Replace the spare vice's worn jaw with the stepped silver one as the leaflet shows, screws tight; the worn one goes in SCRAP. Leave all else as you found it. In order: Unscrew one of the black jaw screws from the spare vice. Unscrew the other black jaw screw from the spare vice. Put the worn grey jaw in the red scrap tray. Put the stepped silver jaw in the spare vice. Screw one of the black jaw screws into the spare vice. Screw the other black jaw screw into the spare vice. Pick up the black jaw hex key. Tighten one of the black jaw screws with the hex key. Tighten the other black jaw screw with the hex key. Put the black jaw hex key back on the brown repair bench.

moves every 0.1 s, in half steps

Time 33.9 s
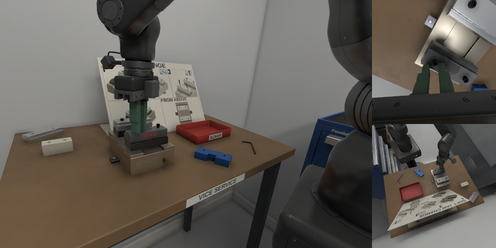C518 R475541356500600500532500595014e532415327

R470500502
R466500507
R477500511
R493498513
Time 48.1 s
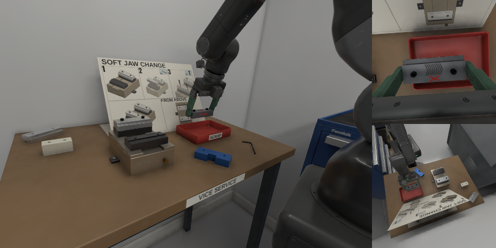C518 R518544419480595525579500562103e552413352

R540534550
R525528530
R512516513
hold
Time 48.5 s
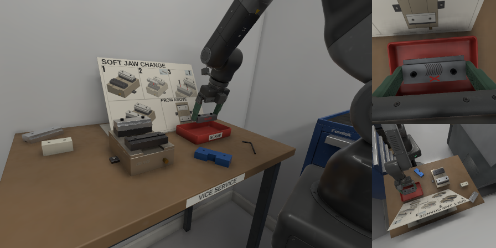C518 R523549425480595526579500562103e551417360

hold
hold
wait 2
R499498497
hold
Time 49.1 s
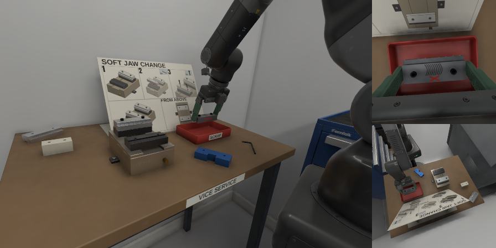C518 R523549425480594526579500562103e551417360

R499496497
hold
hold
hold
R501520496
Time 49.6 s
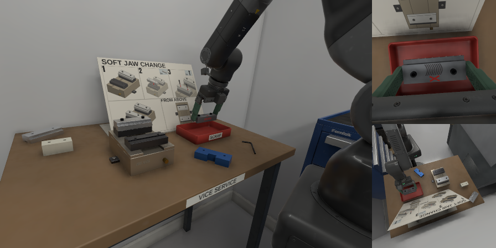C518 R522549425480594526579500562103e551417360

R503540497
R503550497
R503548497
R501540496
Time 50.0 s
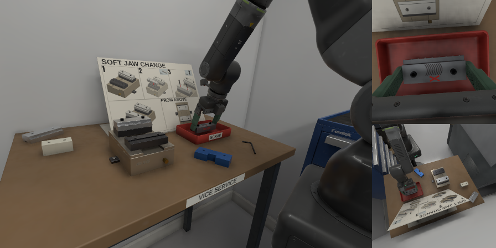C518 R523560424480595526579500562103e546422367

R501528496
R501512496
hold
hold
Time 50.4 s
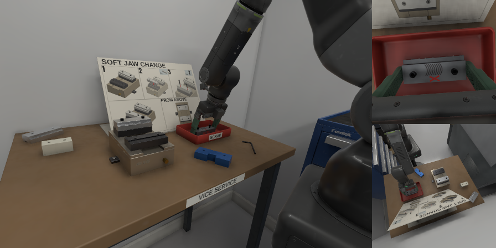C518 R523563424480595526579500562103e544424369

hold
R501500498500500500510
hold
hold
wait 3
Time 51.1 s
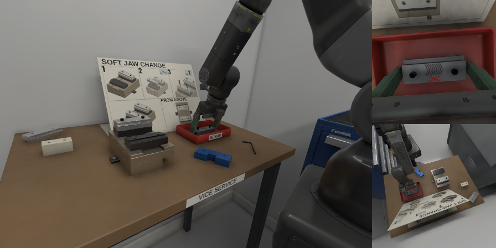C518 R523563424480595526579500562110e544424369

hold
hold
R504466495
R503432491
R489410477500496500500
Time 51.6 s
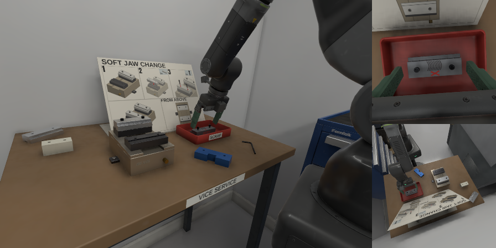C518 R523554423480594526579500562110e548420364

R466406465500494500500
R447408458501492503500
R436414454501490503500
R426422452502490501500
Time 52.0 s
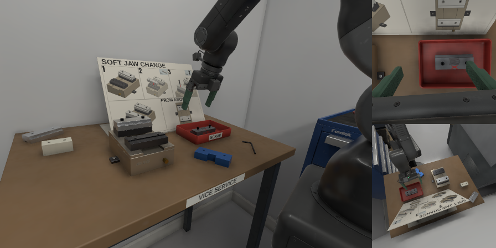C518 R511535414477594525574500567110e554411348

R414434455502488501500
R400454458501486503500
R392474464499486502500
R386490468499486502500
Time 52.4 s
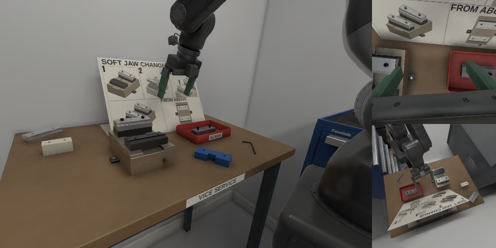C518 R489526406475594524568500574110e551409340

R385496472501486504500
R384498474502486505500
R384498474503486503500
R385500472501484503500
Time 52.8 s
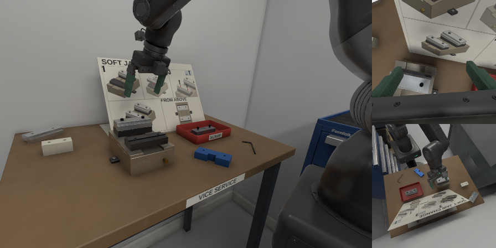C518 R464526400471593523560499580110e539414340

R387500473501484504500
R387498473501486504500
R387496473501486503500
R387498473501486503500
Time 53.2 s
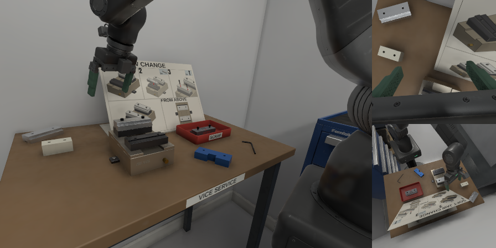C518 R439526394467592520551500586110e526421339

R385502476502486505500
R386510481502488505500
R386518485501488504500
R388530492501488503500
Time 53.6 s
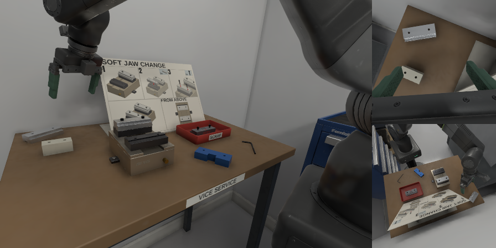C518 R414529390463591517543500590110e511433339

R393538502501490503500
R396546506501492503500
R402550508501492504500
R427562508
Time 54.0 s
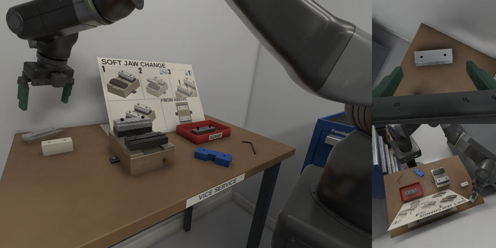C518 R394538391462591516537500593110e495454342

R458570506
R483562505501498503500
R497548501
R504526501
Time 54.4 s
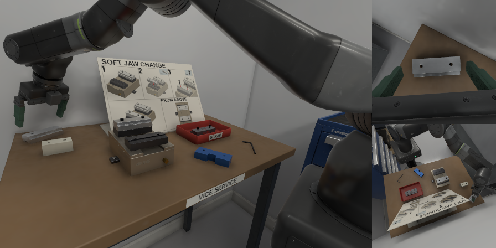C518 R388552391461591515536500593110e489466343

hold
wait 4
R504496501
hold
R504498501
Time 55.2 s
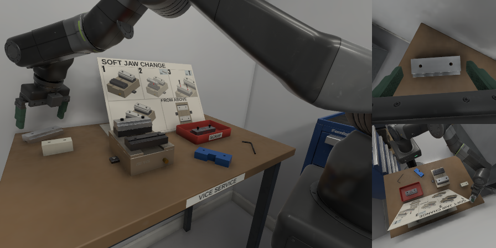C518 R389553392460590516536500593110e489466343

R504498501
hold
R504502501
R503520503498502499500
R501542504498504499500
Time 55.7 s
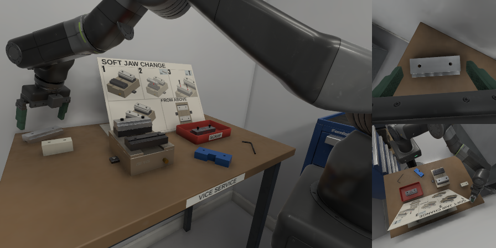C518 R389555392461591515536500593110e489467344

R499548504
R497542503
R497522501
R502508501
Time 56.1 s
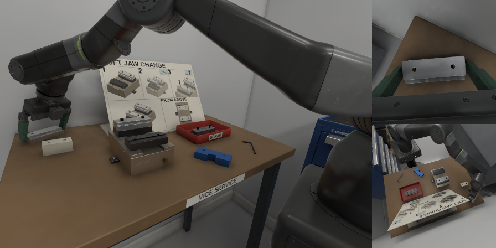C518 R388564393461591515538500593110e486474344

hold
hold
R502498501500500500460
R502498501500500500460
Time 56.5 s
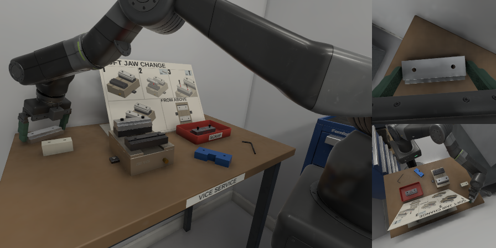C518 R388564393461591515538500593110e486474344

R502498501500500500460
hold
R503498499500500500460
R503498499500500500490
R503498499500500500490
R502498501500500500490
hold
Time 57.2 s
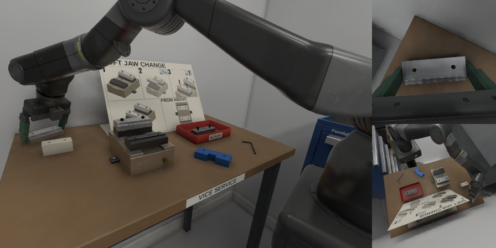C518 R388564393461591516538500593103e486474344

hold
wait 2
R507466498500498500500
R517434495503492497500
R548416485508472488500
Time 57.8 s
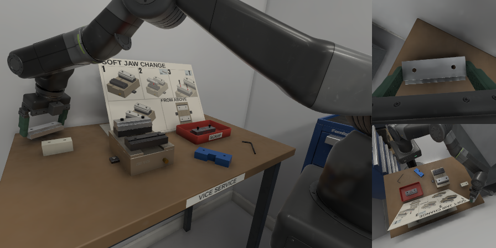C518 R389557392462591515535499594103e488469344

R579424475512450479500
R595430470514432473500
R603436466513420470500
R604442465511412470500
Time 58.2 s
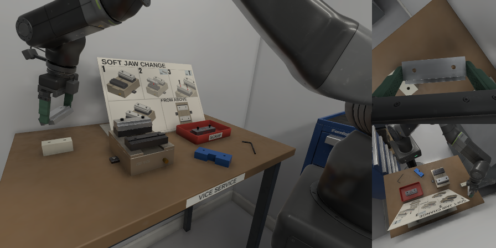C518 R404545387471595510496488599103e498449341

R606448465509406469500
R606462465504402472500
R606474463499402474500
R606486463493402478500
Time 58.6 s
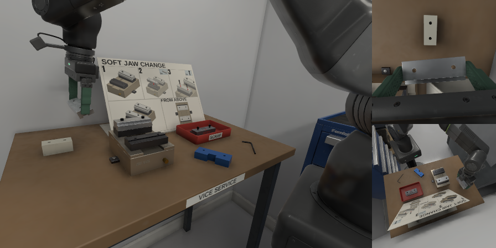C518 R429535379489599499425493566103e509436339

R609494462490400481500
R611500461484400486500
R614502460481402489500
R618504461477406492500
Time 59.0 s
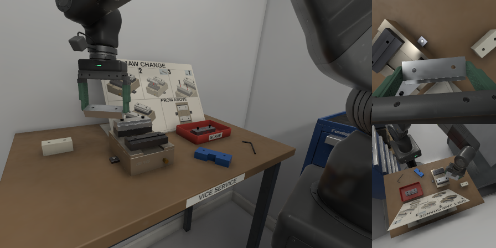C518 R452535371505599487400505499103e517428338

R618506461474414495500
R609506462475428498500
R597508466481444500500
R570516476487464502500
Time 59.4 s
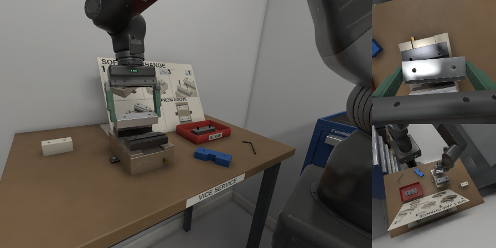C518 R472536364516596478413503451103e525421337

R543522486491482501500
R519516494496492499500
hold
hold
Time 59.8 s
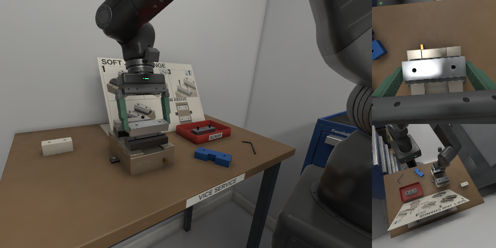C518 R480540361519595475420500440103e526421338

hold
R504506499
R504516499499502502500
R503516499
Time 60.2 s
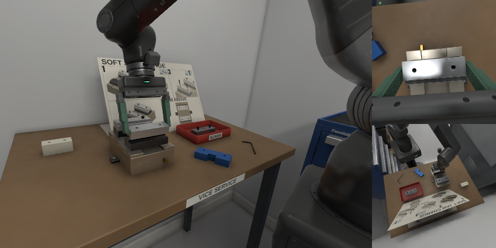C518 R480543361518595475419500441103e525422338

R502512501
R503508499
R502506501
R499502502
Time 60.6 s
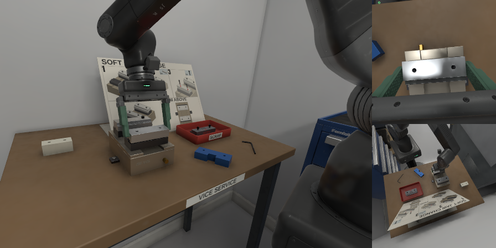C518 R480544361518595475419500441103e524423339

R499502504500500500500
R496502505496500499500
R498502506492500497500
R499502504491498495500
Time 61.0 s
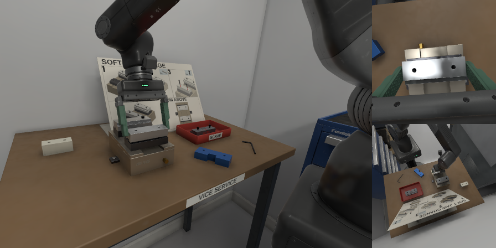C518 R479544362521594472419500441103e522424340

R501504503489498494500
R502504501489500494500
R503506499493504495500
R503502497
